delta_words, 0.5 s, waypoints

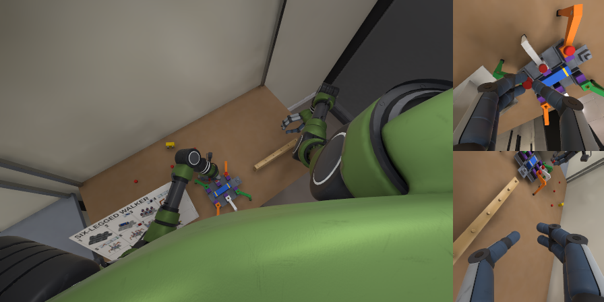R 307 822 459, -77 59 -24, -64 -73 25, 27, tips 0 -22 146, 12 21 147, -12 22 147. L -82 867 212, -4 100 -5, 99 3 -17, 8, tips 0 14 145, 12 -11 146, -12 -12 146. Base. Camera 1006, 0 93 38, 100 0 0

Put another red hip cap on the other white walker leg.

R right 0 tipaway 0 open 1t500500499i500500500m500500500 L right 89 down 10 near 80 tipaway 2 cw 2 tipright 2 close 8t500493497i500506498m500506498 B500500500
